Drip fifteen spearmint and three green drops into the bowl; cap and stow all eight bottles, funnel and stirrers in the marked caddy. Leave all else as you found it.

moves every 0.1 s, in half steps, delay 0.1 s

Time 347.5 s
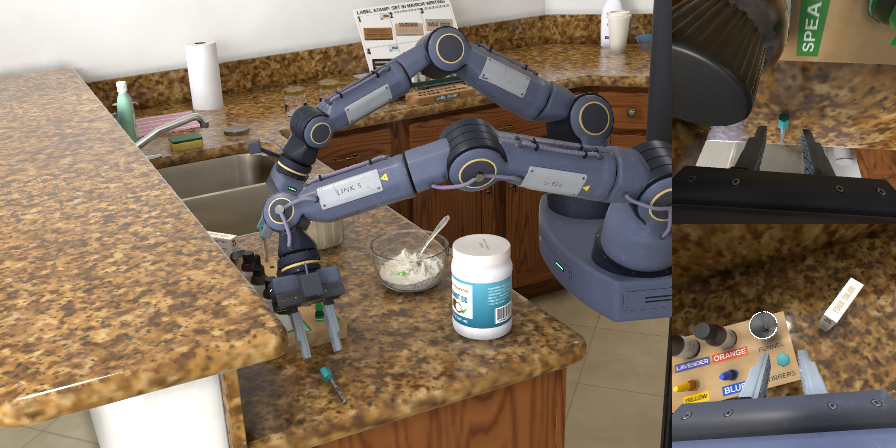C522 R450665651452587488477501597032e547589690 L481678551519582446594500534040e546609580

L510526486
L511534482
L509530482
L507518487
hold
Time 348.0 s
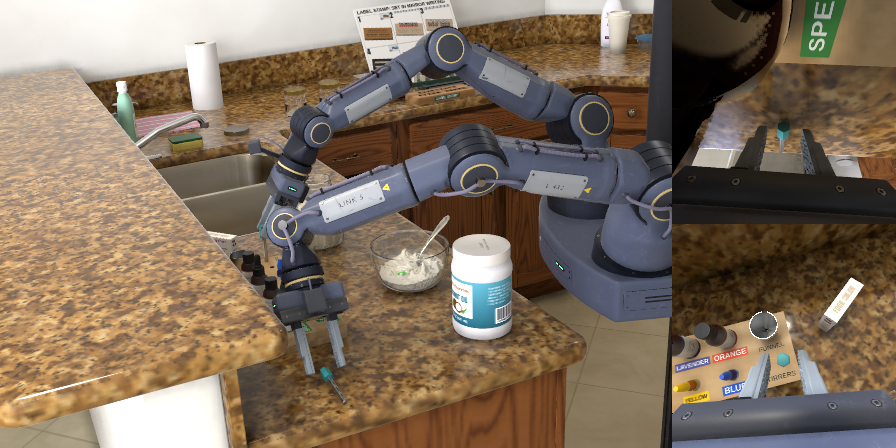C522 R450665651452587488477501597032e547589690 L482684547520582446594500534040e546611578

hold
R501498502
L501498502500500500460
hold
hold
hold
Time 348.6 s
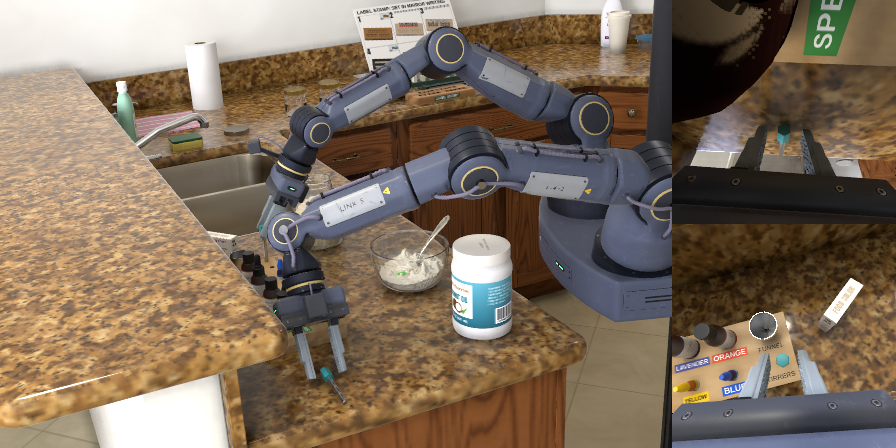C522 R450665651452587488477501597032e547589690 L482685547520582446594500534038e546611578

hold
hold
hold
hold
R527454515500502498500 L506446501
R552412532501504494500 L508392502
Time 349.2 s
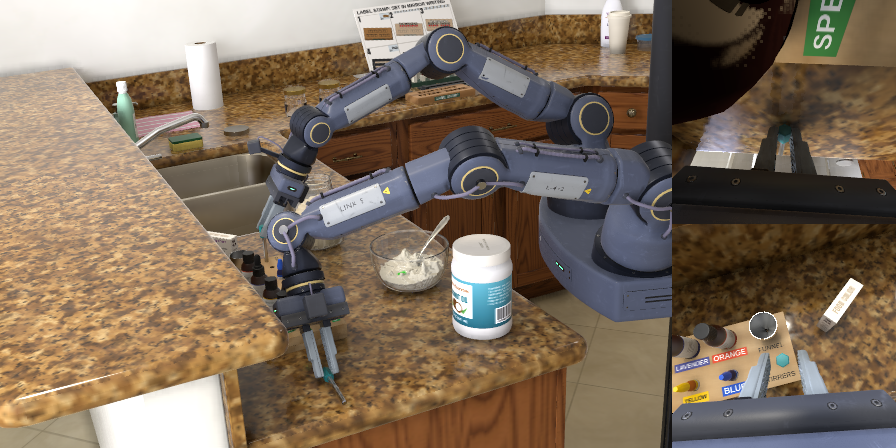C522 R451665651452587488477501597032e547589690 L482685547520582446594500534014e546611578

R569394553502508490500 L516362504
R572416568504510484500 L521376507502498500500
R574438583502510482500 L516380518515496506500
R582458593503510480500 L511386540532494512500
R589472599503512480500 L501420579543492517500
